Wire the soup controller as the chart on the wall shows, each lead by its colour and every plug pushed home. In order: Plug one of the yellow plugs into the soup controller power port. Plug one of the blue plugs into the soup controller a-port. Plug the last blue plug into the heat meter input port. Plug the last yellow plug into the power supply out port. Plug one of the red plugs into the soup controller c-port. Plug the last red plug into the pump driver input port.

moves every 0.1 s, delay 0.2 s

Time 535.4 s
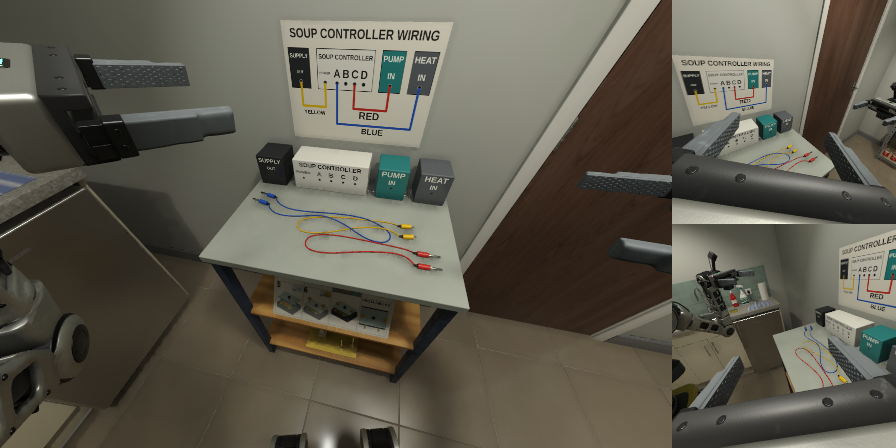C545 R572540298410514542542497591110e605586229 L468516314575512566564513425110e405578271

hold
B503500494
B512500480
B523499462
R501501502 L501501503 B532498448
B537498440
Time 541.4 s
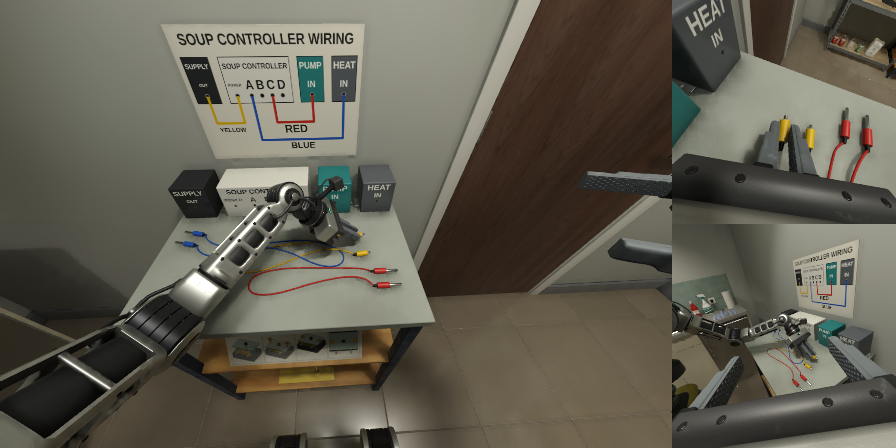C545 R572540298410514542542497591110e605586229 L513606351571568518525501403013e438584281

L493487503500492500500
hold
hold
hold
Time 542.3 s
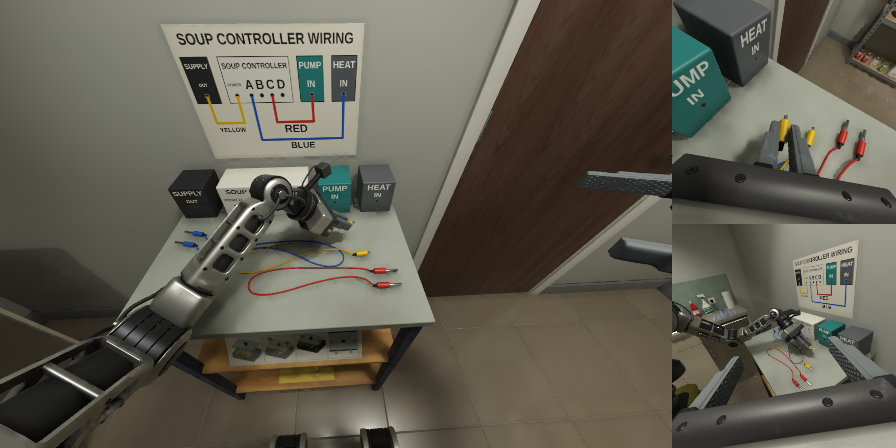C545 R572540298410514542542497591110e605586229 L505599351566568533545500411013e433586278

L450499500500481500500e478509475
L449499502500481500500e479507477
L448500505500481500500
L448501506500481500500
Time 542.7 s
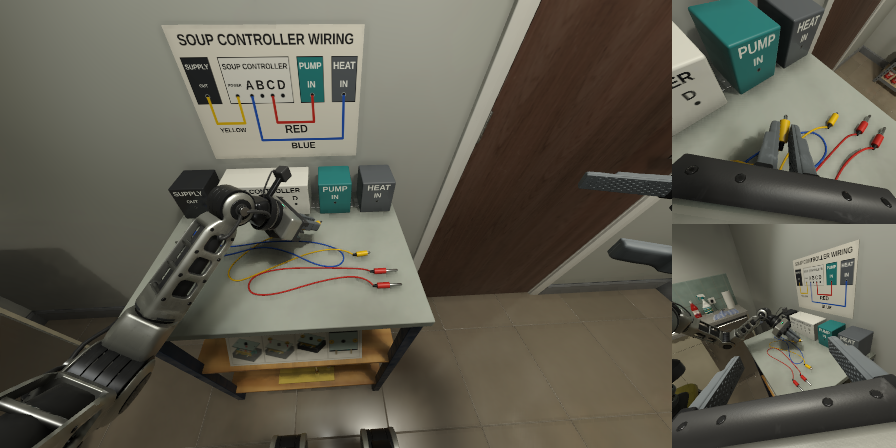C545 R572540298410514542542497591110e605586229 L484598350555567550567500426013e422590268

L448501507500481500500
L448501509500480500500
L449502511500480500500
L449503512501481500500e495502490
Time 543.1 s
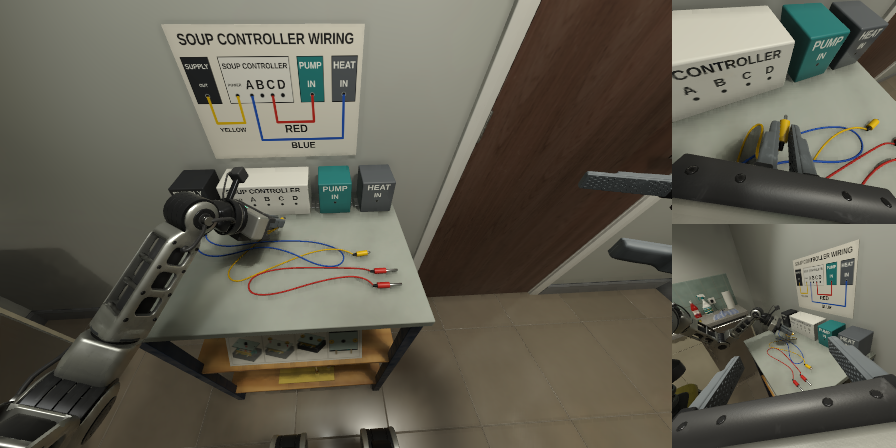C545 R572540298410514542542497591110e605586229 L462598353539567563585499448013e414591259

L450505513500481501500
L452506515500481501500
L459508519500481500500
L469509522500481500500
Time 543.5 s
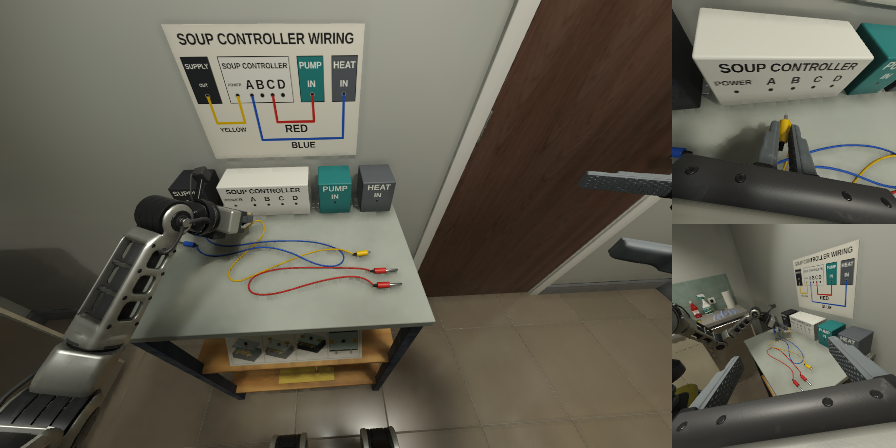C545 R572540298410514542542497591110e605586229 L440599358519567572597500474013e411592255

L482510521500482500500
L491509518501485501500e504495513
L497506511501491501500e495492509
L499502504500497500500
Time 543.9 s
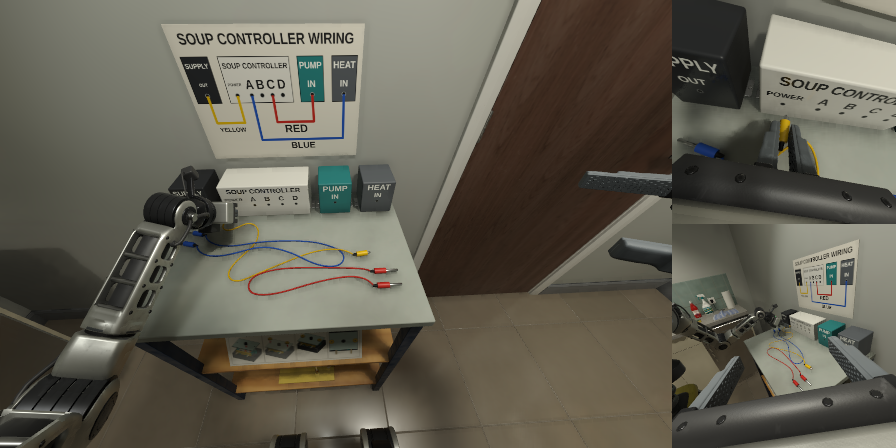C545 R572540298410514542542497591110e605586229 L428603367500567574600499501013e414592259

hold
hold
L499500503
L499500505
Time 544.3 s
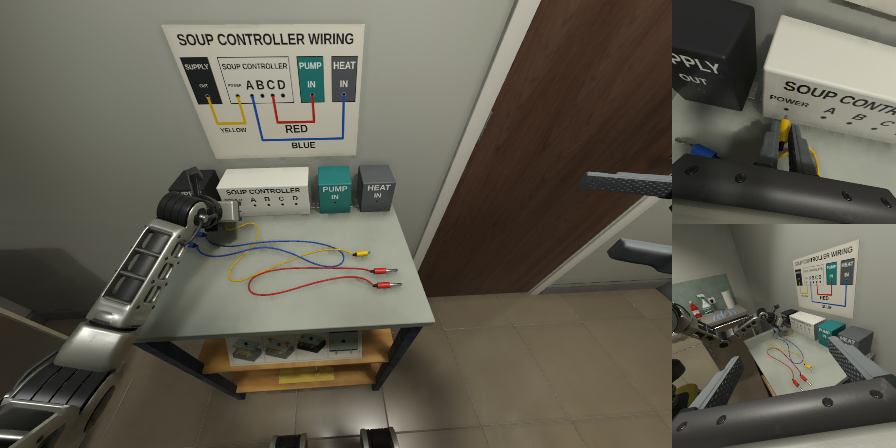C545 R572540298410514542542497591110e605586229 L427604369496567574600500506013e413590261

L500500507
L500500507
L500500509
L500500511501500500500
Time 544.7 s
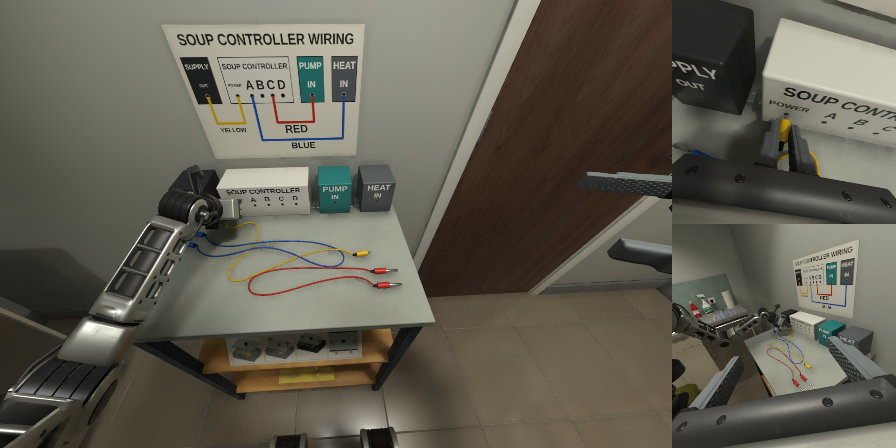C545 R572540298410514542542497591110e605586229 L427604371496567574600500506013e413589263

L500500512
L500500511
L500500508
L500500507
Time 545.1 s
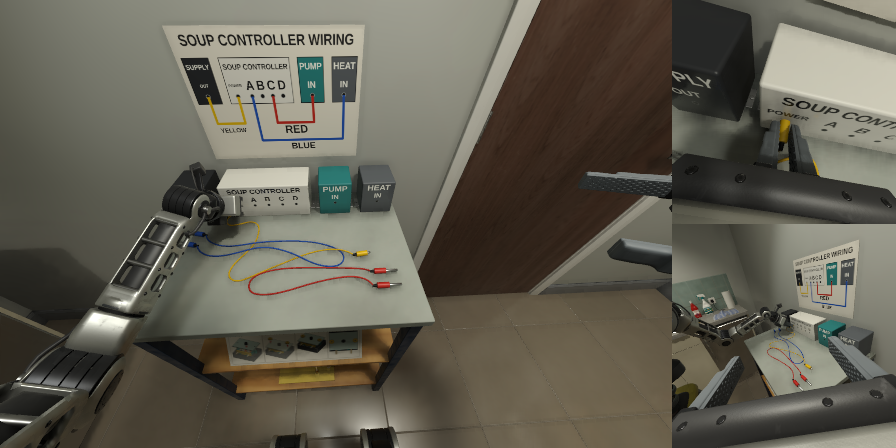C544 R572540298410514542542497591110e605586229 L427605374496567574600500506013e414588266

L500500502
L500500497
hold
L501499497
